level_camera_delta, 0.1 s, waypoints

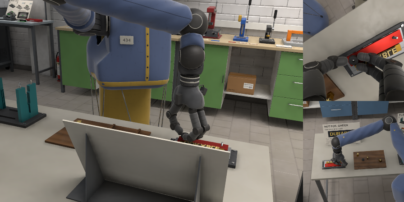R 129 439 873, 1 100 0, 63 0 -78, 21, tips 0 -26 158, 15 19 160, -15 18 159. Base. Camera 1358, 2 35 94, 100 -4 0

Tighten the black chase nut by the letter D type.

R500500499500430500508t500499500i500505500m500506500 B500500500
